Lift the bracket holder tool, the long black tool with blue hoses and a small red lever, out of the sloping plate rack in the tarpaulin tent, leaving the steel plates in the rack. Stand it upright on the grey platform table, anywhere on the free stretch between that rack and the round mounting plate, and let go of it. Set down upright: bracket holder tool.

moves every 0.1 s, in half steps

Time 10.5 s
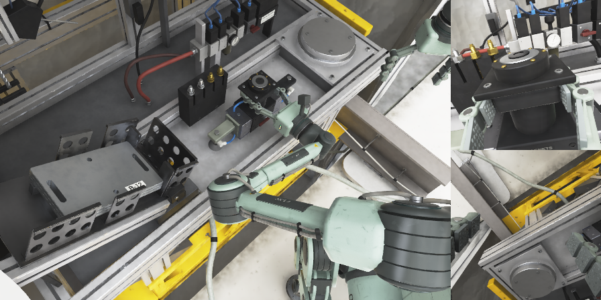C560 R620663395500600500400500505116e695586357 L535701415433501574574500567066e514670319

hold
hold
L503508503501502502540
L503512503501502502540
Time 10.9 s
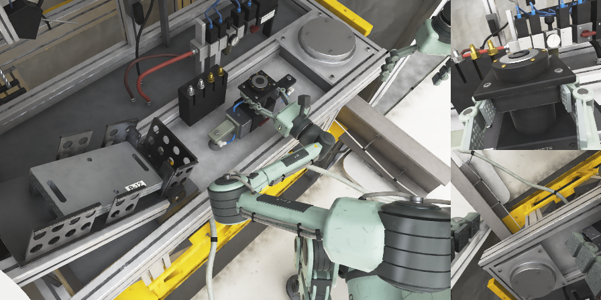C560 R621663395500600500400500505116e695586357 L535701415433500574574500567066e514670319

L503512503498502501540
L503514503498502499540
L502514499498500499540
L503510495498500501534
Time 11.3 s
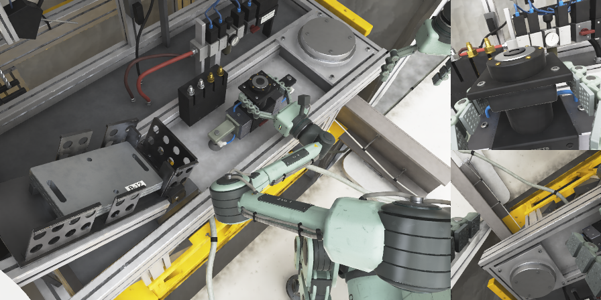C560 R621663395500600500400500505116e695586357 L535702416433501574574500567095e515671320

L507506490
L514500484
L522486475495502497500
L528468467492500494500
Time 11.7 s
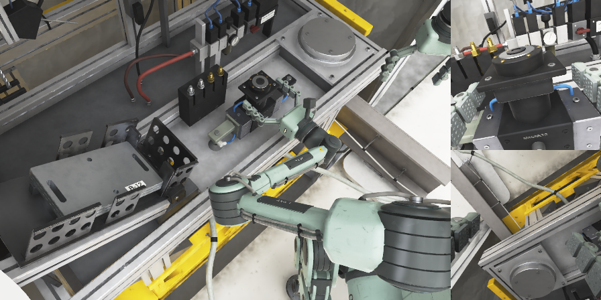C560 R621663395500600500400500505116e695586357 L539700412434503575575501566116e515671319

L529446463492500492500
L528432465488500489500
L525424472486500487500e484478509
L523426477487498489500e490478515
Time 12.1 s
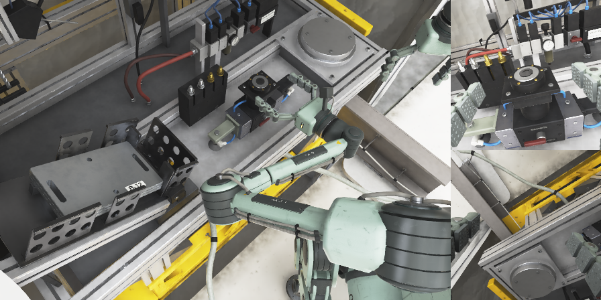C560 R621663395500600500400500505116e695586357 L544687405435514574575500566116e511668318

L518440482490498493500
L513458486494500493500
L506478492497500497500
hold
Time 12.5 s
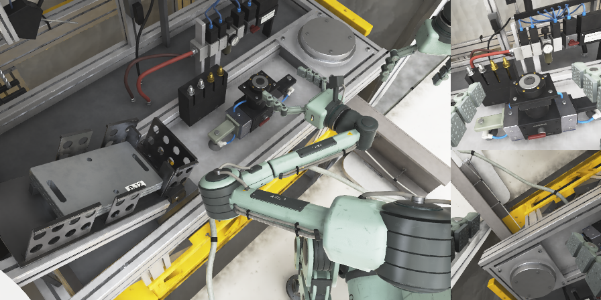C560 R621663395500600500400500505116e695586357 L547678402436522573575500566116e510665320

hold
hold
hold
hold
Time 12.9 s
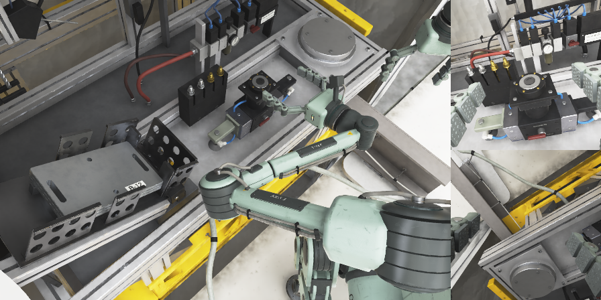C560 R621663395500600500400500505116e695586357 L547678402435522573575500566116e510665320

hold
hold
hold
hold
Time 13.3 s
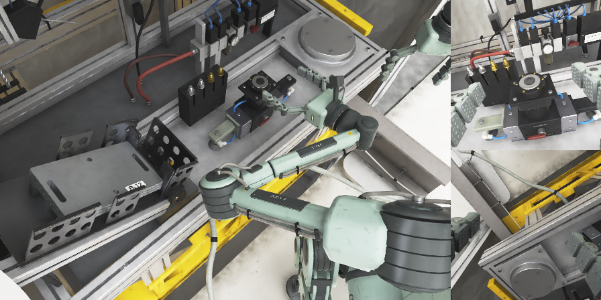C560 R621663395500600500400500505116e695586357 L547678402435522573575500566116e510665320

done
